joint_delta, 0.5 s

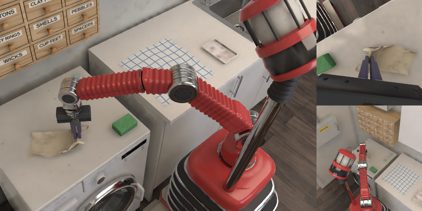R joints -47 46 61 0 74 81, 507 512 916, -1 -1 -100, 57 82 -2, 7. Camera -255 931 2120, 42 -50 -76, -69 -72 10

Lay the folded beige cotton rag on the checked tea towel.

R500503340500654477498
